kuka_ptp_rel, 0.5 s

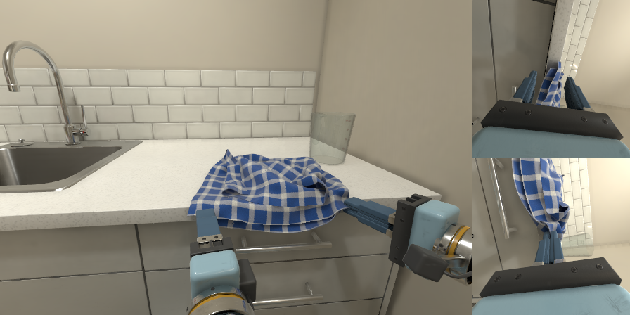R joints -34 46 52 74 31 28 23, 220 398 913, -37 93 -7, -3 7 100, 3. L joints 14 -83 27 136 -83 92 -32, -43 372 892, -14 99 0, 0 0 100, 56. Torso joints 154. Camera -21 94 1104, 9 95 -29, 100 -9 0

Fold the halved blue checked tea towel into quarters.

R: GRIP(0.1)
L: PTP_REL {A1 -6.50, A2 1.38, A3 -1.97, A4 -0.09, A5 -4.39, A6 1.84, A7 -1.31}
L: GRIP(52.9)
